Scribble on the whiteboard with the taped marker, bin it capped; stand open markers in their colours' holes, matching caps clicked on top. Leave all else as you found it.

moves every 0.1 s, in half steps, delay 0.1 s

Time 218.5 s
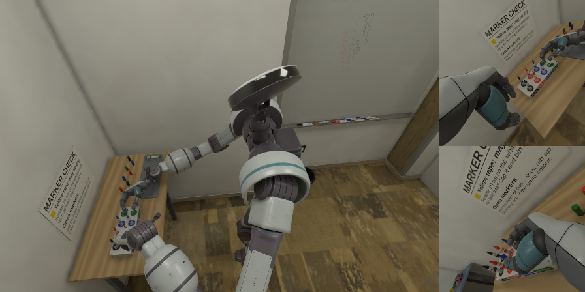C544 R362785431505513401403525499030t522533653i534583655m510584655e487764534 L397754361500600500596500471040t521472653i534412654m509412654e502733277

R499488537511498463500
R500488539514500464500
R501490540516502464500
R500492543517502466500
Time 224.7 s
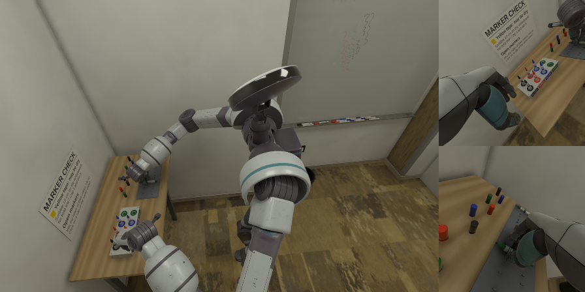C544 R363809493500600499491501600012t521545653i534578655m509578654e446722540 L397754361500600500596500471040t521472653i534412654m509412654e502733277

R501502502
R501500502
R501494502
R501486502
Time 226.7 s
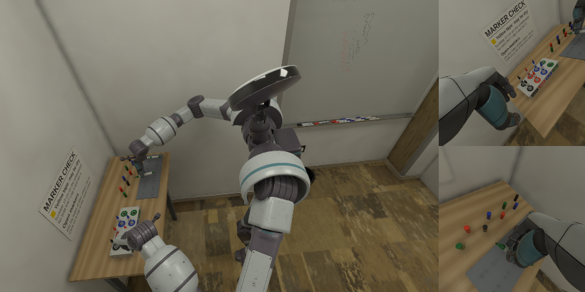C544 R363788492505594465459534585010t521547653i534576654m509577654e458711560 L397754361500600500596500471040t521472653i534412654m509412654e502733277

R493474481471474507500
R491476476471476507500e521490522
R489480472471476507500
R488484468469476510500
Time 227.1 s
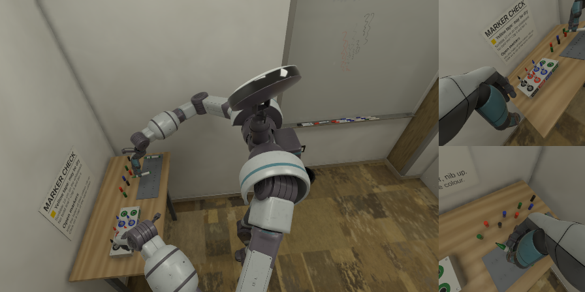C544 R361782487509585448443547567010t521547653i534577655m509577654e464708566 L397754361500600500596500471040t521472653i534412654m509412654e502733277

R486490465468478511500
R487492462468478512500
R487494460469480514500
R486498458469480514500
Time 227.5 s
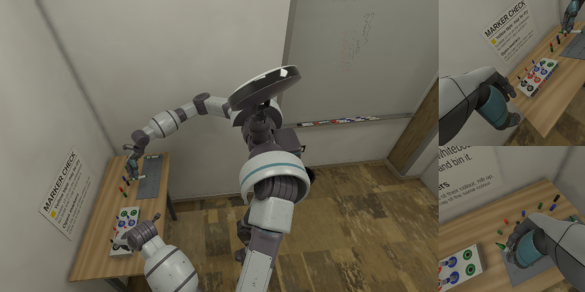C544 R359779478514572432429555544010t521547653i534577655m509577654e467710567 L397754361500600500596500471040t521472653i534412654m509412654e502733277

R484498455469482514500
R484500453470484516500
R485500450469486519500
R485500450468488521500
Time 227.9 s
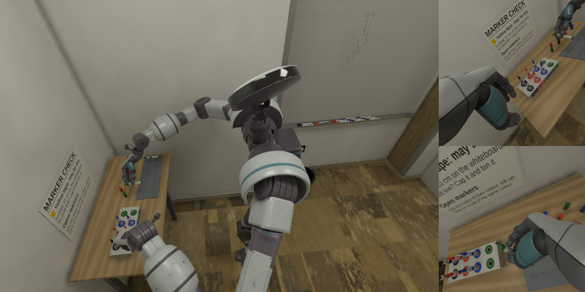C544 R356777467517558420418553521010t521547653i534577655m509577654e467716565 L397754361500600500596500471040t521472653i534412654m509412654e502733277

R486500448468490523500e506546476
R485502446468490523500
R485500446468494523500
R487504445470498522500
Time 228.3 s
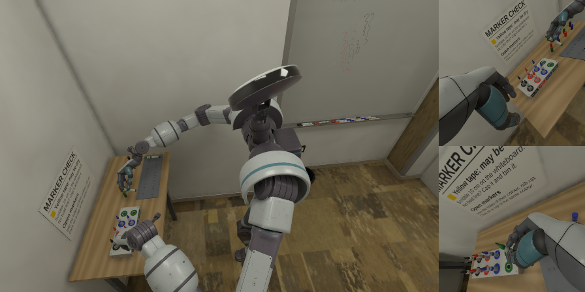C544 R352776456516541410409541502010t521547653i534577655m509577654e468726560 L397754361500600500596500471040t521472653i534412654m509412654e502733277

R484504444471500524500
R484506444470502527500
R487512445470504527500
R490516446470506527500
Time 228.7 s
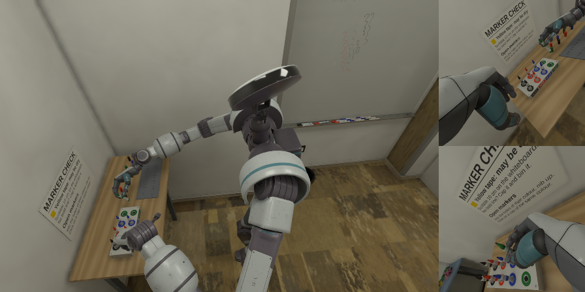C544 R349775443511523403403523495010t521547653i534577655m509577654e471743548 L397754361500600500596500471040t521472653i534412654m509412654e502733277

R491528456471508524500
R494540468473508524500
R497540482478508520500
R501532491484508513500
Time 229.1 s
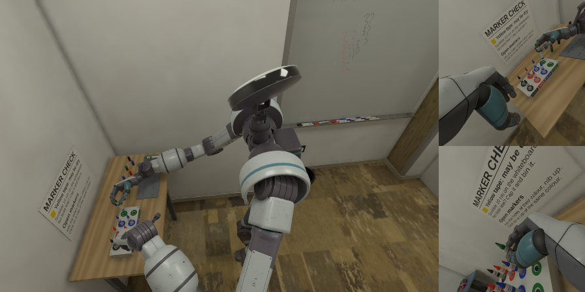C544 R347780435504505400400504496010t521547653i534577655m509577654e478764526 L397754361500600500596500471040t521472653i534412654m509412654e502733277

R502518499
hold
hold
R502502499
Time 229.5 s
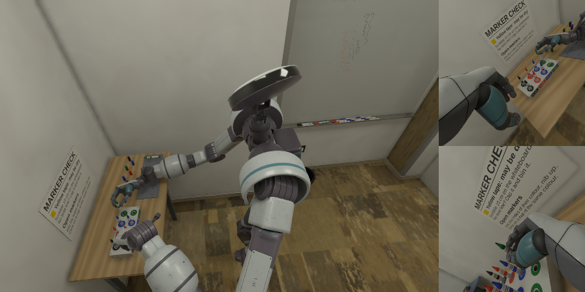C544 R347783435501500400400500499010t521547653i534577655m509577654e481770517 L397754361500600500596500471040t521472653i534412654m509412654e502733277

hold
R504504499497500499500
R506506498495500498500
R506510498497500497500
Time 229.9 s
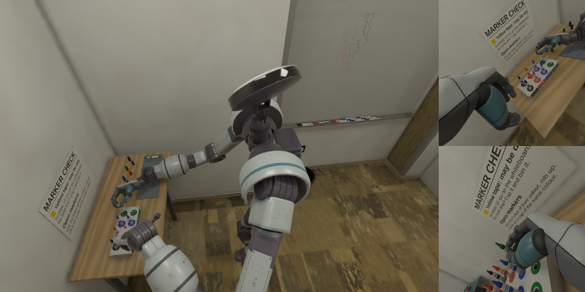C544 R347783435501499400400501499010t521547653i534577655m509577654e482770517 L397754361500600500596500471040t521472653i534412654m509412654e502733277

R502508499t502507498m499496499
R500510500
R500510500
R499512498
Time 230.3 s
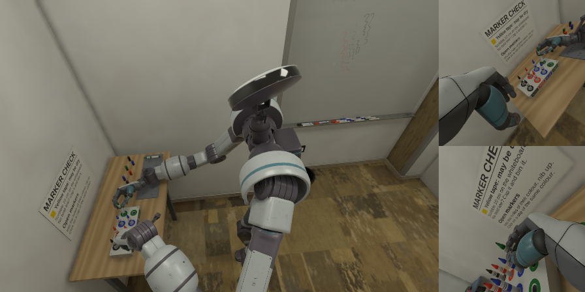C544 R348785435501498400400502499010t521547653i534577655m509577654e482771516 L397754361500600500596500471040t521472653i534412654m509412654e502733277

R499514498
R502520499e497500497
R502526499502500499500e497502497
R500522500508500499500t499503500e495498504
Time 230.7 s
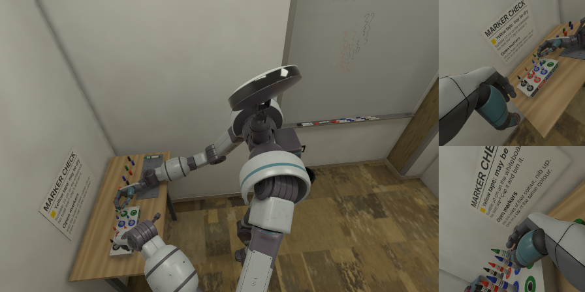C544 R348789435501498400400502499001t523552651i533573654m508574653e482771514 L397754361500600500596500471040t521472653i534412654m509412654e502733277

R498520501513500501500t499501500i500499500e494492513
R499516503513500501500t498494502i501500501m501499501e493490516
R500516500511500500500t499497502i501498501m501498501
R500508500i500497501m500497501
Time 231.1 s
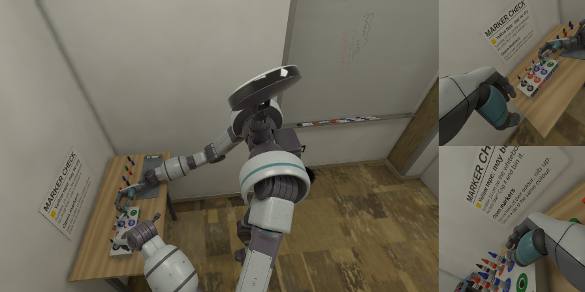C544 R348794435501506400400502499001t522551652i534573654m509573654e481770516 L397754361500600500596500471040t521472653i534412654m509412654e502733277

R500502500502500499500t500502501i500495500m500496500
Ri500495500m500495500
Rt500501500i500494500m500495500
R500500500502498499500t500496500i500501500m500499500
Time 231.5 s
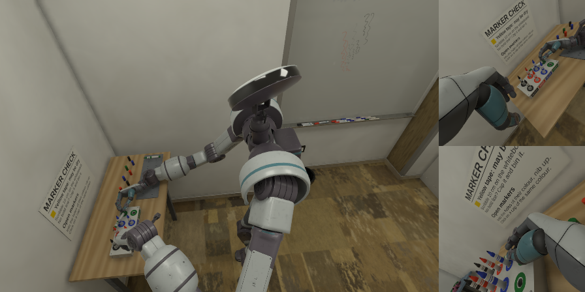C544 R348794435501508400400502499000t521552653i534567655m509568654e481770517 L397754361500600500596500471040t521472653i534412654m509412654e502733277

R500494500507496497500t500492500i500505500m500505500
R497488499514492497500t500490500i500511501m500509500
R497478497522488496500t500488500i500511500m500511500
R497474497531486492500i500508500m500508500
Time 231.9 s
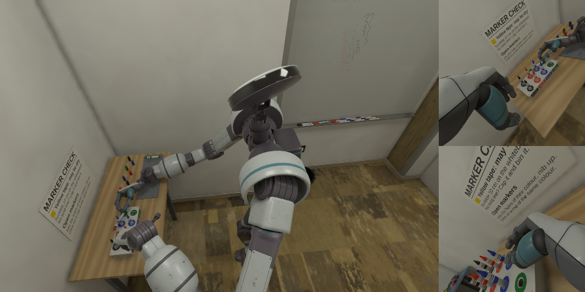C544 R348793434505515401400504495010t521543653i534574655m509573654e479767521 L397754361500600500596500471040t521472653i534412654m509412654e502733277

R497470497536486492500i500504499
R497472497538488492500
R498472494538492494500
R498470494539494495500
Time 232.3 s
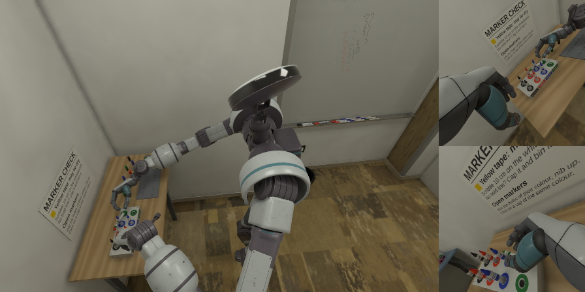C544 R348788433516539409401512488022t521537653i534579654m509579654e468752534 L397754361500600500596500471040t521472653i534412654m509412654e502733277

R500472494539496495500
R498472494540498497500
R500474494540502499500
R500474494539504500500e461438509
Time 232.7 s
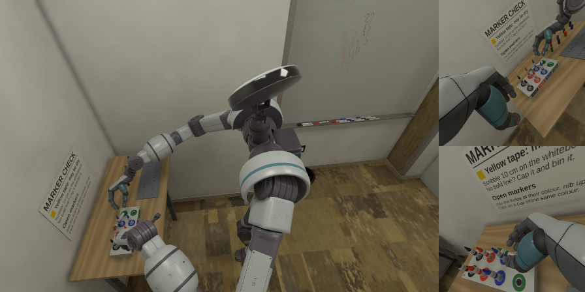C544 R348784433518563424402517491022t521537653i534579654m509580654e458734543 L397754361500600500596500471040t521472653i534412654m509412654e502733277

R501474491539504500500
R499476492539506502500
R501478491540506504500
R503478490538508504500
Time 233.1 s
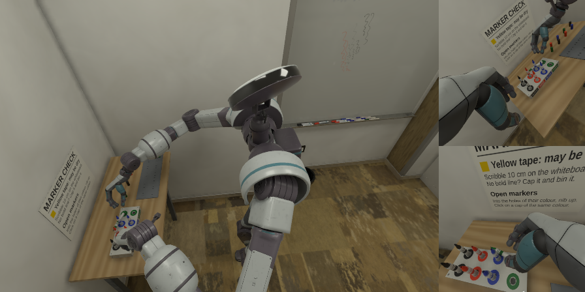C544 R348780432514582445402518501022t521537653i534579654m509580654e450723543 L397754361500600500596500471040t521472653i534412654m509412654e502733277

R502478489538508504500
R500482489538510504500
R502482489538510504500
R502482489538510504500e460474458
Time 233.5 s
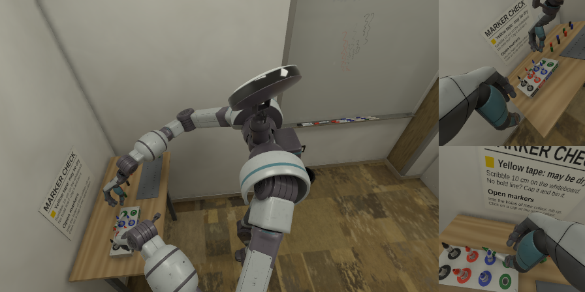C544 R347776432507595468401512512022t521537653i534579654m509580654e443718538 L397754361500600500596500471040t521472653i534412654m509412654e502733277

R504484488536510505500e460474453
R502486489536510505500e463478450
R503490490530508505500e470486456
R502496493520506503500e479492469
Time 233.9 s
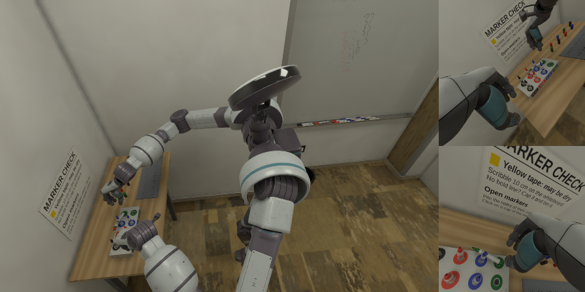C544 R347772431501600493403502522022t521537653i534579654m509580654e436713529 L397754361500600500596500471040t521472653i534412654m509412654e502733277

R503502497
hold
hold
hold
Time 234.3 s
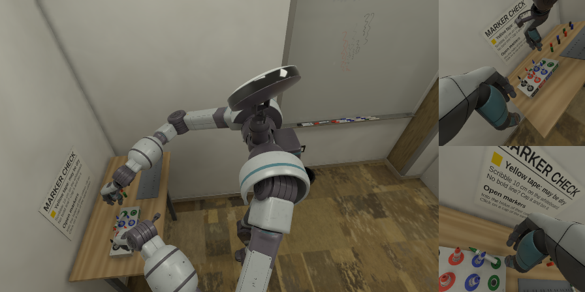C544 R348772430500600499403500524022t521537653i534579654m509580654e433712525 L397754361500600500596500471040t521472653i534412654m509412654e502733277

hold
hold
R498522494
R496546491
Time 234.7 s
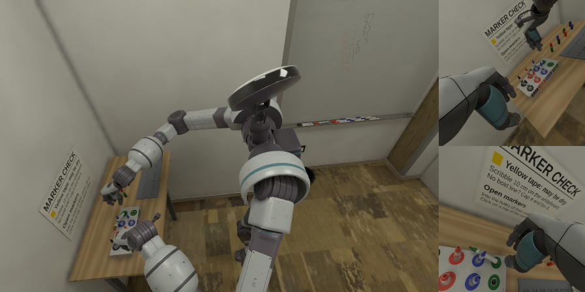C544 R348772430500600500403500524022t521537653i534579654m509580654e433712525 L397754361500600500596500471040t521472653i534412654m509412654e502733277

R498568494
R497574499e508528488
R500574500501500502500e508526488
R502564499e508524488
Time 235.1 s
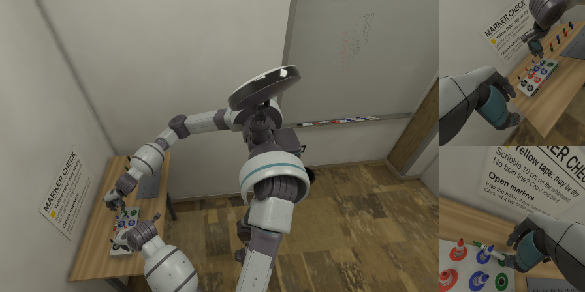C544 R347787429501600500403501524022t521537653i534579654m509580654e434718521 L397754361500600500596500471040t521472653i534412654m509412654e502733277

R502554499
R500540500
R500526500
R501518502
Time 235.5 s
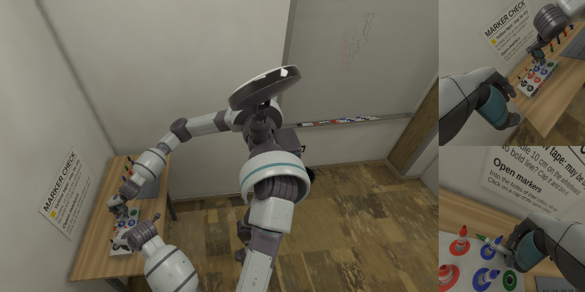C544 R347798429500600500403500524022t521537653i534579654m509580654e436723519 L397754361500600500596500471040t521472653i534412654m509412654e502733277

R500506500
hold
hold
hold
R500504500
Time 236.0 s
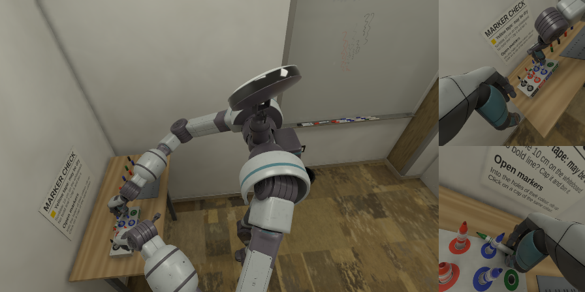C544 R347799429500600500403500524022t521537653i534579654m509580654e436724519 L397754361500600500596500471040t521472653i534412654m509412654e502733277

R500506500
hold
hold
hold
R500504500
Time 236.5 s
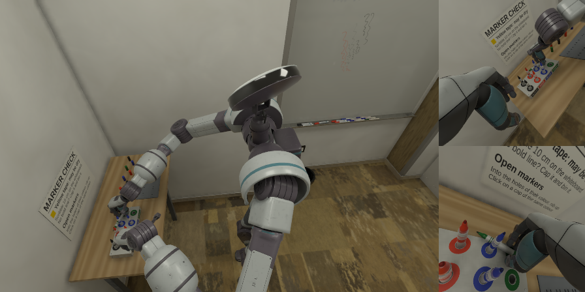C544 R347800429500600500403500524022t521537653i534579654m509580654e436724519 L397754361500600500596500471040t521472653i534412654m509412654e502733277

R500506500
hold
hold
Rt500504500i500497500m500497500
R500502500t500505500i500496500m500495500
